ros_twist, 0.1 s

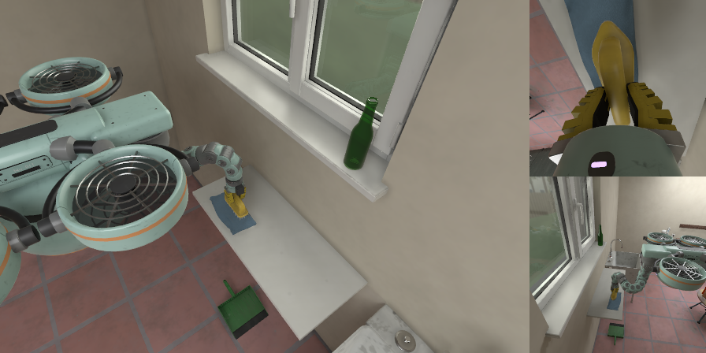R 513 -19 989, -1 0 -100, 100 -9 -1, 23. Camera 113 -753 1961, 42 56 -71, 81 -59 2

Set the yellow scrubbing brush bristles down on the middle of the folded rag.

twist: {linear: {x: -0.033, y: 0.058, z: -0.068}, angular: {x: -0.01, y: -0.06, z: 0.10}}
gripper: {position: 0.007}
